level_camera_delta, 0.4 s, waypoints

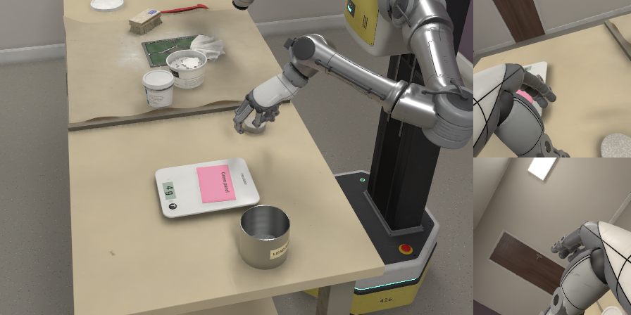R -123 617 1511, -32 -11 -94, -95 -2 32, 104, tips 9 -10 133, 25 112 135, 7 113 135, -11 113 131. L 48 846 1228, -17 96 22, 84 3 54, 75, tips 11 -5 134, 25 -97 136, 7 -97 135, -11 -43 71. Camera 1830, 0 62 79, 100 0 0

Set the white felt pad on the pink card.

R500500500500500500500 L537505555511486504499t500500500i500500500m500500500r500500500
